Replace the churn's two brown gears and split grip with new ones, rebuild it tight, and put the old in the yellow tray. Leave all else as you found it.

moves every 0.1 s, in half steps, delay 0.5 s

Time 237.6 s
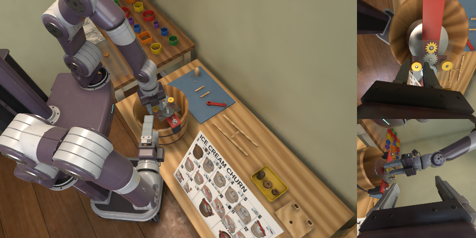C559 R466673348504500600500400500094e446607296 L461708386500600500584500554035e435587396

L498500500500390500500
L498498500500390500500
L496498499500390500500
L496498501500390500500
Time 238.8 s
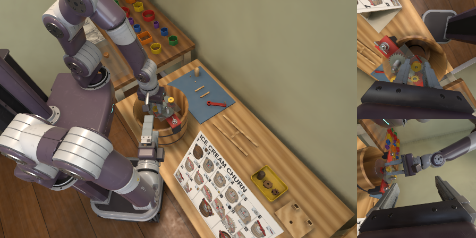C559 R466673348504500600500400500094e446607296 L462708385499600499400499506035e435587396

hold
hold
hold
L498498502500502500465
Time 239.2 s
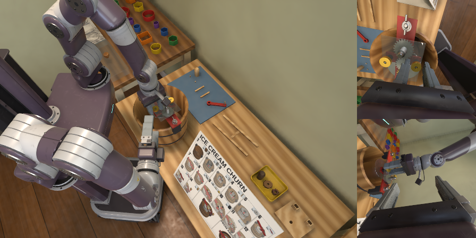C559 R466673348504500600500400500094e446607296 L462708386499600500424499435035e435587396

hold
hold
hold
L498498500500524500500
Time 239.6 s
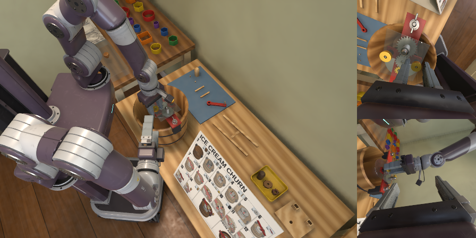C559 R466673348504500600500400500094e446607296 L462708386499600500427499432035e435587396

L498498500500570500500
L498498500500602500500
L498498500498612500500
L498498500498610500500
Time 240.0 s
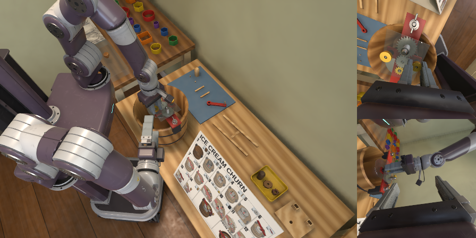C559 R466673348504500600500400500094e446607296 L462708386499600500427499432023e435587396

L498498502498612500500
L498498502498614500500
L498498502498612500500
L498498500498612500500
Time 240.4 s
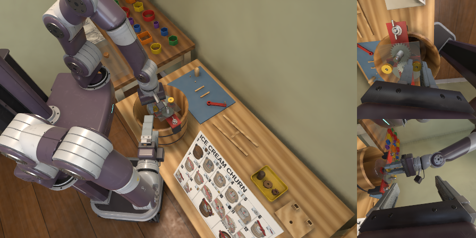C559 R465673348504500600500400500094e446607296 L462708385499600500400499492023e435587396

L498498500498612500500
L498498500498612500500
L498498500498612500500
L498498500498614500500
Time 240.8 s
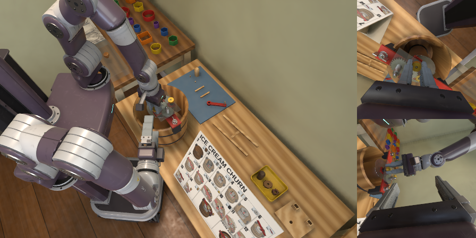C559 R466673348504500600500400500094e446607296 L462708385499600500428499569023e435587396

L498500500498612500500
L498500500498612500500
L498500500498612500500
L498498500498612500500
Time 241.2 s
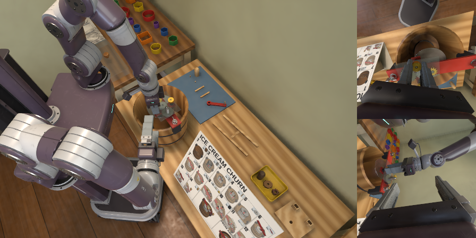C559 R466673349504500600500400500094e446607296 L461708386499600500503500600023e435587396

L498498500498612500500
L498498500498612500500
L496498499500612500500
L496498499500616500500
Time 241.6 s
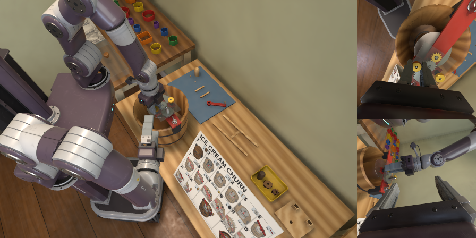C559 R465673349504500600500400500094e446607296 L461708386500600500577500564023e435587396

L496498499500616500500
L496500499500618500500
L498500500498616500500
L498500502498590500500
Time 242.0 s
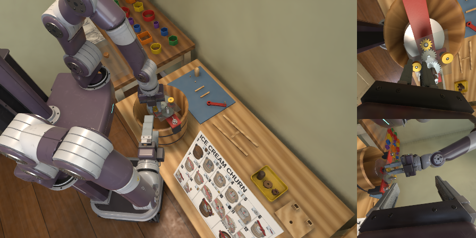C559 R466673349504500600500400500094e446607296 L462708386500600500599500486023e435587396

L500500502500544500500
hold
hold
L498498500500540500500
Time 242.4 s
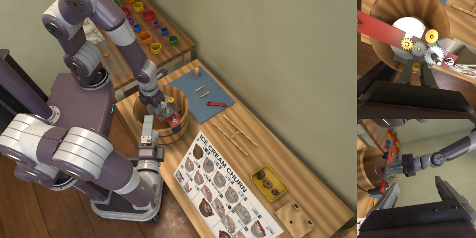C559 R465673348504500600500400500094e446607296 L461708386500600500554500416024e435587396

L498498500500572500500
L498498500498554500500
hold
L500498500500504498500
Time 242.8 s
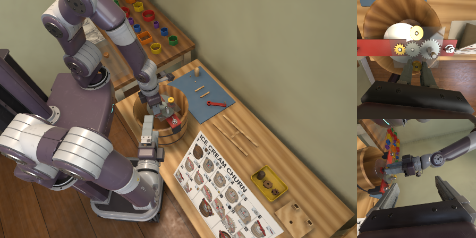C559 R465673348504500600500400500094e446607296 L461708386499600500538500407024e435587396

hold
L500498500500500500500
hold
hold
